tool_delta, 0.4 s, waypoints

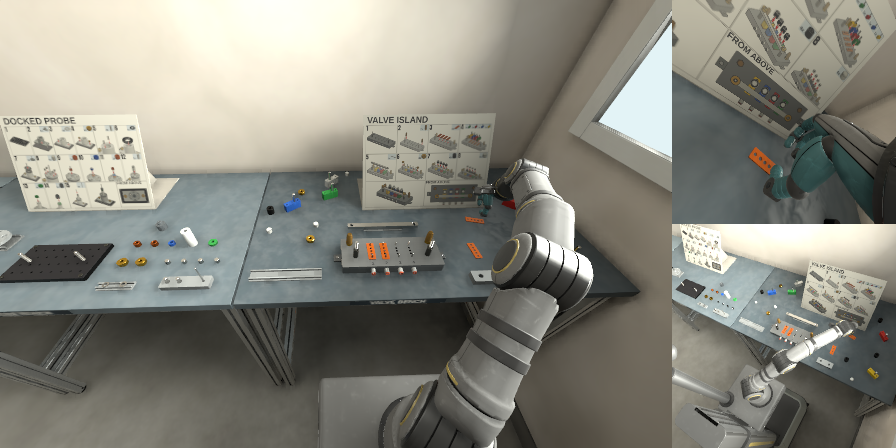R 444 495 575, 0 100 -1, 28 1 96, 18, tips 13 18 91, 14 60 92, 5 37 62. Base. Camera 551, 0 70 72, 100 0 0

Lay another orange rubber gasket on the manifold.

R491514558499500495501t500499501i500499500m500500500 B500500500
